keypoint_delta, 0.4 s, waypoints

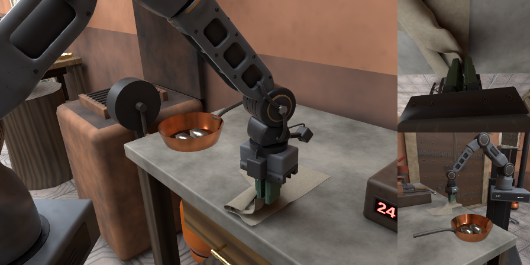R 103 403 588, 0 100 0, 72 1 -69, 8. Camera 452, -3 41 91, 100 8 0

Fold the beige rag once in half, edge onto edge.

R468450535506501496496501499
